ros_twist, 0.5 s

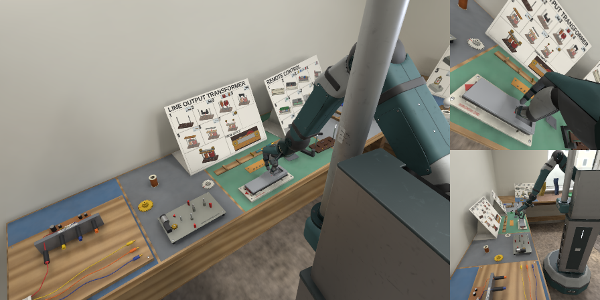R -1 550 70, 0 0 -100, -8 100 0, 1, tips 15 36 124, 16 60 126, 6 43 75. Base. Camera -416 -134 785, 26 75 -61, 93 -37 -6

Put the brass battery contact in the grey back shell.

twist: {linear: {x: 0.001, y: 0.010, z: 0.009}, angular: {x: 0.00, y: -0.01, z: 0.01}}
gripper: {position: 0.001}
thumb: {thumb_x: 0.001, thumb_y: -0.002, thumb_z: 0.000}
index: {index_x: -0.001, index_y: -0.002, index_z: -0.001}
middle: {middle_x: 0.000, middle_y: 0.000, middle_z: 0.000}
cmd_vel: {linear: {x: 0.000, y: 0.000}, angular: {z: 0.000}}
